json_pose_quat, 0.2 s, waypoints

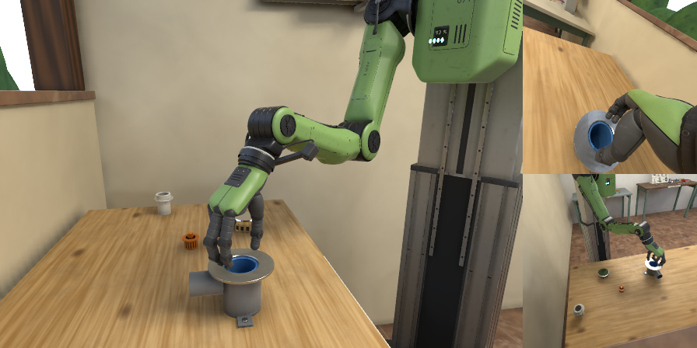R 612 -104 103, 0 0 -100, 99 15 0, 57, tips 15 9 125, 24 81 126, 7 81 126, -10 42 58. Base. Camera 913 287 357, -65 -72 -24, -75 67 0
{"arm": {"position": [0.612, -0.104, 0.103], "rotation": [0.001, 0.653, 0.758, 0.000], "gripper": 0.057, "thumb": [0.015, 0.009, 0.125], "index": [0.024, 0.081, 0.126], "middle": [0.007, 0.081, 0.126], "ring": [-0.010, 0.042, 0.058]}, "base": [0.000, 0.000, 0.000]}

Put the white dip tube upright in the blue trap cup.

{"arm": {"position": [0.607, -0.127, 0.126], "rotation": [0.001, 0.679, 0.735, 0.000], "gripper": 0.063, "thumb": [0.015, 0.008, 0.125], "index": [0.024, 0.086, 0.126], "middle": [0.007, 0.085, 0.126], "ring": [-0.010, 0.041, 0.063]}}
